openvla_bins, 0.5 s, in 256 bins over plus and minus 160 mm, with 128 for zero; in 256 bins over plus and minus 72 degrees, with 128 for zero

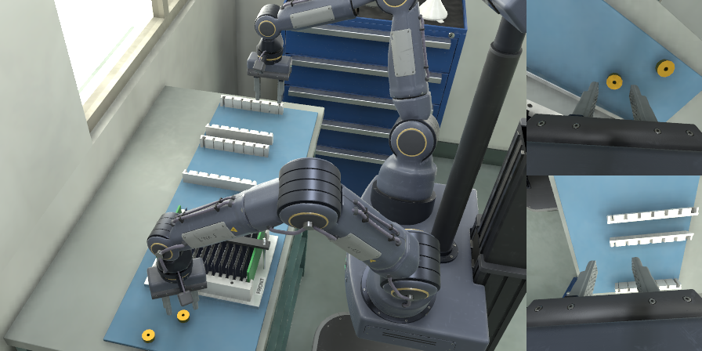R 16 -217 1521, -1 73 68, -97 -16 16, 50. L -172 275 1171, -1 73 68, -97 17 -19, 44. Base. Camera 1058, 0 -73 -68

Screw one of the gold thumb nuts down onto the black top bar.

128 128 128 128 128 128 115 128 138 137 128 128 128 103 128 128 128
